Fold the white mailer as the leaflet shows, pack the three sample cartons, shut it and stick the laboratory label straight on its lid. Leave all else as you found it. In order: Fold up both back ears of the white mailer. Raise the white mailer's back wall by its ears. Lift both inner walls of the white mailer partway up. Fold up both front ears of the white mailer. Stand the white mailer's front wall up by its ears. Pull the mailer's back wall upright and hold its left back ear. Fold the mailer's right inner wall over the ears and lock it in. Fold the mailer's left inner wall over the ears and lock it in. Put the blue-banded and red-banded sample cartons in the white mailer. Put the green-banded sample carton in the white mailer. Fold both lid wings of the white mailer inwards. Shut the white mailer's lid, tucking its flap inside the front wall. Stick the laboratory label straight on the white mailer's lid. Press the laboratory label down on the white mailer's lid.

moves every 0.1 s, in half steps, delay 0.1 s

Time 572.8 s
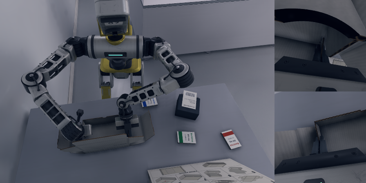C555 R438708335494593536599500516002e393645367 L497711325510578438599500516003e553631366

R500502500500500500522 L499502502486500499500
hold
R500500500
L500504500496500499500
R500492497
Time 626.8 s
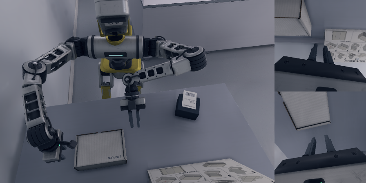C555 R428683301500600500514500401030e400629368 L505677328511559420599483501020e566617377

B499500503
B496500512
B492500525
R503498500 L502500501 B487500538
L503500503 B483499549
B480499558
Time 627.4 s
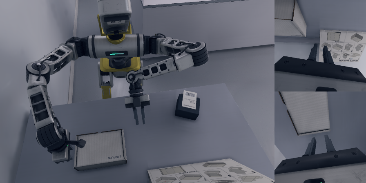C555 R441683301500600500523500403030e410629365 L516678335518559421598483510020e573617393

R502500501 L502500501500498500500 B478499566
B476498571
B475498574
R500500500 B475498574
B476498573
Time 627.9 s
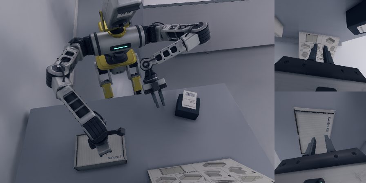C555 R479683309500600500547500412030e433629362 L542678362538559429592483536020e582617433

R500500500 B477499568
B480499561
B483499552
L500500497 B486499542
R498500499 B490500530
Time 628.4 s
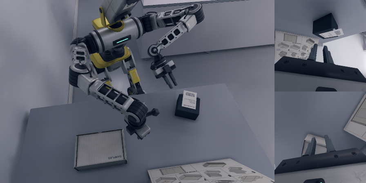C555 R510683324500600500567500426030e452629365 L559678390554559440581484556020e582617466

R498500499 L498500499 B494500518
R497502497
hold
R498500499 L498500499
hold
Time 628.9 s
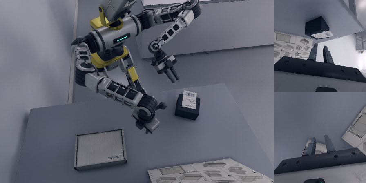C555 R515683328500600500570500429030e454629366 L561677396557559442578483560020e581617471

L500500500500502500500
hold
hold
hold
L510502498506522489500
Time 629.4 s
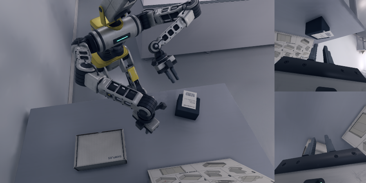C555 R515683328500600500570500429030e454629366 L561677396556559442579483559020e581617471

L521506497514544480503
L524508499516550477500
L523508498516550477500e520502561
L522508495516552474500e517504561
L524508496516552474500e525528562
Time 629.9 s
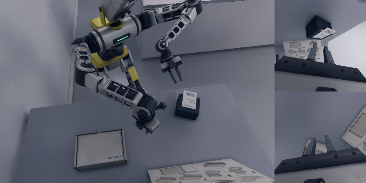C555 R515683328500600500570500429030e454629366 L567679395541558429590462521023e587619486

L524506496513550475500e529548560
L524506496512550473503e522544555
L523508498508550471500e515534551
L524508496504550470503e512534546
L524508496501550467500e510534542
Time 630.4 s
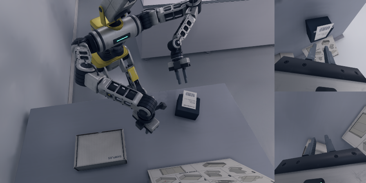C555 R515683328500600500570500429030e454629366 L574682394518558420573438471028e592630501

L524506496498550467500e506530536
L524508496495548468500e505526532
L523508498494546466503e502520523
L520506498493538471500e502512517
L515504497492530478500e499502507
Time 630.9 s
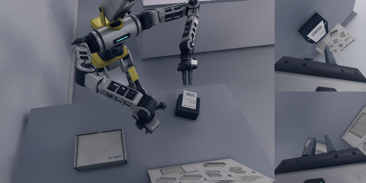C555 R515683328500600500570500429030e454629366 L579683393500553415537421451031e593636508

L513506497492528481500e497490500
L513504497494526482500e498490499
L513504497494522482500e503512503
L510508498496520483500
L508508499494520485500
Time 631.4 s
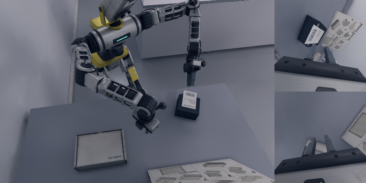C555 R515683328500600500570500429030e454629366 L583685392488549413511414450031e594638509

L510506500494522485500
L511522499494522485500
L508542496494522485500
L505538497496516489500
L503516497498508493500
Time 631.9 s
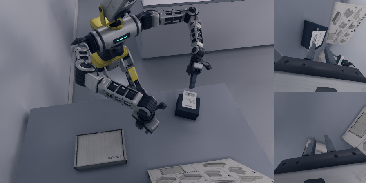C555 R515683328500600500570500429030e454629366 L586691392477547415490412454031e595651509

L500502500
hold
hold
hold
L496512489
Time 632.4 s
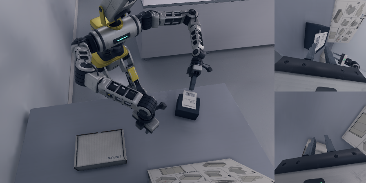C555 R515683328500600500570500429030e454629366 L586692392477547415487412455031e595652509

L494522479500498500500
L492520472
L491514467500500500503
L489516463
R498506493 L488520461499500502467
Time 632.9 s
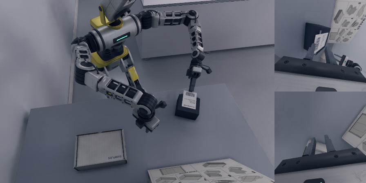C555 R515682329500600500570500429030e454628366 L585694389477548415487412454029e595652505

R502506494 L502504494500500500500 B500500500
L501492493497500500519
hold
R502498501 L500500503
L502500501
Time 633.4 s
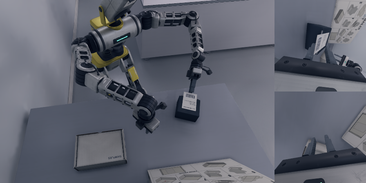C555 R516683328500600500570500429030e454629366 L585694389477548415487412454033e595652505

hold
L502498507500500500492
R497500500 L505496519
L507494526499500502503
R500500500 L503496521
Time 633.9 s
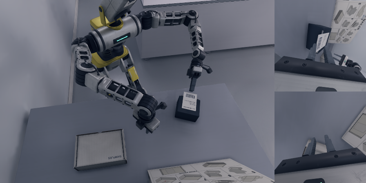C555 R515683328500600500570500429030e454629366 L587694393477547415488412454032e595653509

L502498510
L503498503
L502500501
hold
hold
L496510489500502500500
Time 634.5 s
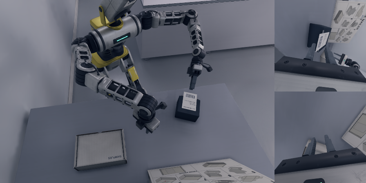C555 R516683328500600500570500429030e454629366 L587693394477547415488412454032e595653511

L495518478
L493516471
L492508472498500499500
L494504482
L498502490
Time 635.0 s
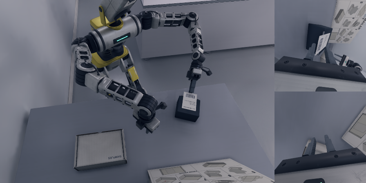C555 R516683328500600500570500429030e454629366 L585696387476547415487412455032e595654504

L499500494
hold
hold
L500500500500500500468
hold
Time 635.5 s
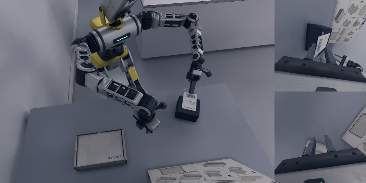C555 R516683328500600500570500429030e454629366 L585696387476547415487412455032e595654504

hold
hold
L500506503
L500488503
L500466503e502474501
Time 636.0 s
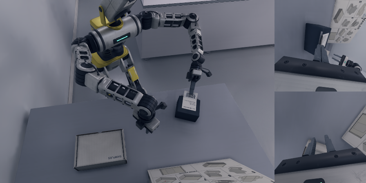C555 R516683328500600500570500429030e454629366 L585695386476546414487411456000e595654504

L502446504e499466504
L500436503e499466504
L500434503
L499436504
L500458503
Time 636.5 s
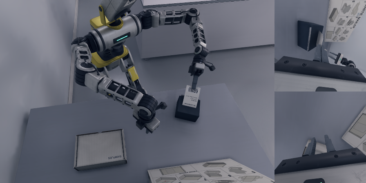C555 R516683328500600500570500429030e454628366 L585680387476547415487412455000e595646506

L500484500
hold
hold
hold
B501500497
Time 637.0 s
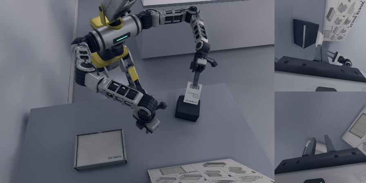C555 R516683328500600500570500429030e454628366 L585676387476547415487412455000e595645506

B504500488
B509500474
R497502497 B515499461
B519499449
L498500496 B522499440
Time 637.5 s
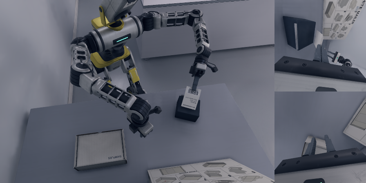C555 R504683320500600500563500423030e444628363 L579676373468547417483412457000e601645486

B524499433
R498500499 B525498429
B526498427
B526498427
B525499430
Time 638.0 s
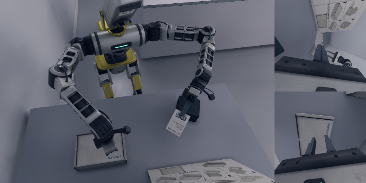C555 R468683305500600500541500409030e421628362 L554676335448547429472412462000e605645438

B523499437
B519499445
R502500501 B516499456
L500500503 B512499468
R503498500 L503500503 B507500481
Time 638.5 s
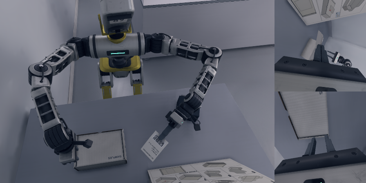C555 R438683299500600500521500402030e405628364 L528676311434547441465412469000e601645404

R503498500
R504498501 L503498503
hold
hold
R492500501500502500500 L483500502501492498500
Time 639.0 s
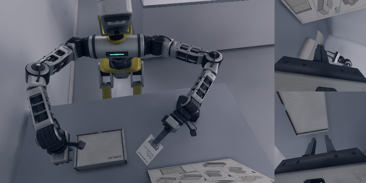C555 R435683299500600500519500402030e405628365 L526676309433547443464412470000e600645402

R483500504500504500500 L466500503503486497500
R478500505500506500500 L458498504504484498500e480440484
R479500503500506500500 L462500505504484498500e472432480
R485500503500504500500 L461500507505484497500e472446480
L458502507505482497500e476478475
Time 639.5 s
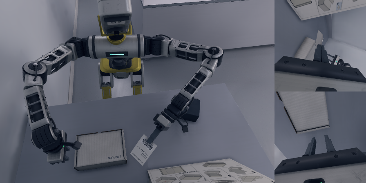C555 R431683300500600500514500401030e401628366 L517676310442550436466413463000e595631398

L457502506504480498500e482506472
L458500504504480498500
L452498505504478498500
L432498507505470497500
L417498510503464497500
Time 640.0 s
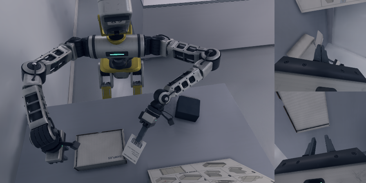C555 R430683300500600500514500401030e401628366 L504676312456554428472416453000e586632386

L410498512501462498500e398486426
L410500512500462500500e381484431
L411498510496462499500e370488440
L414500510493462499500e363494452
L414500510492462501500e360502465
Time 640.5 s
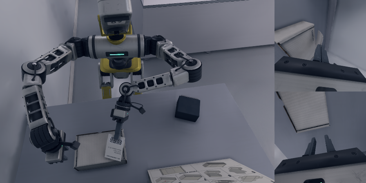C555 R430683300500600500514500401030e401628366 L479676315485554417489416447000e553630369

L416500511490464502500e359508480
L416500511490464502500e360514494
L429500511492470501500e380514505
L460500508496484499500
L487500503
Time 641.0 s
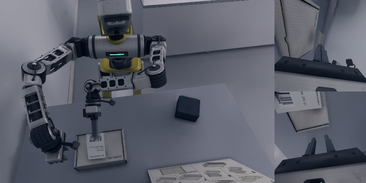C555 R430683300500600500514500401030e401628366 L458676317511547413506412453000e521632367

hold
hold
R526502506 L499520502
R555506509 L499540504499500502500
R565508509 L498546509
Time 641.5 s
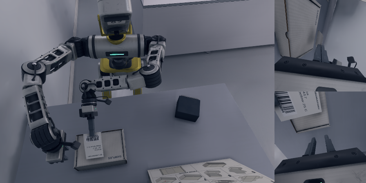C555 R434683301500600500514500401030e403628365 L457679318512547413506412453000e520635367

R563508508 L497542510
R565508509 L495540512
R565508509 L497538513
R564508511 L500536513
R559510510 L500532510
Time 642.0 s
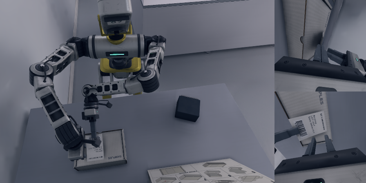C555 R452685303500600500514500401030e412628363 L457690321512547412507412454000e518641366

R536526506 L499524507
R512540502 L499512504
R498544499 L499506502
R497540500
R500532500
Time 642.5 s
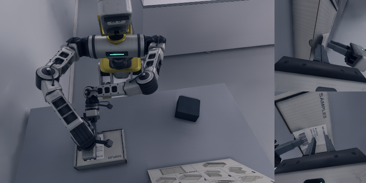C555 R458695304500600500514500401030e414632361 L457694322512547412507412454000e518643366

R500524500
R500512500
L500498500500500500515
L500494500
L500490500e499490502
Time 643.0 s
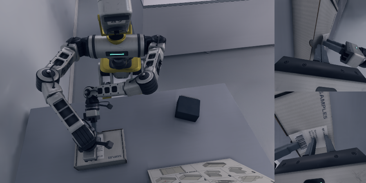C555 R458697304500600499514499401029e414633361 L457694322512546412506411454015e518643366

L499492502e499490502
L498496506e496494502
Re507498498 L497496523
L501492540503500500506
L524480543512498502500
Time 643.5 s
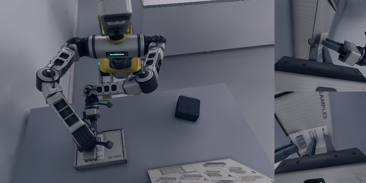C555 R458697304500600499514499401030e414633361 L456692325512547412506412454016e517641366

R500506500 L552470540520498504507
R500494500 L571464533525496507500
R500482503 L576464524525492510506
R498480519 L567472516521484515500
R495492535 L551478511518476520505e553492502
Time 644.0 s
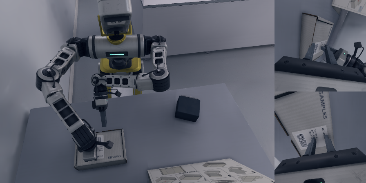C555 R458695305500600500514500401030e413631362 L472684335511563423515423438035e537636365

R495512525 L540484505513472521500e539494503
R498528509 L536486504509472520505e533494504
R500522500 L532490503508472522500e527492504
R500506500 L527490502506472521504e526486506
R500494500 L524492499506472521500e525494505
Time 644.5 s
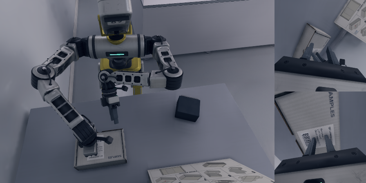C555 R458697309500600499514499401030e410630363 L482680337515573434546435439049e546633366

R500480503502500501489 L524494499506472521505e523502503
R498480522 L525492498506472521500e523492506
R494490545500500500490 L524492499505472522504e522480511
R490498554 L523492501503472521500
R492502551 L523492501505472519505
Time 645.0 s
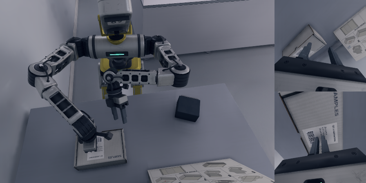C555 R457694316500600500514500401009e404626365 L489678336516580442572450452058e553631368

R496514530 L524492499506474521500
R500526510 L524494499506472521504
R502522501 L523494501506472521500
R500502500 L524492499503472521505
R497470500 L524492499503472521500
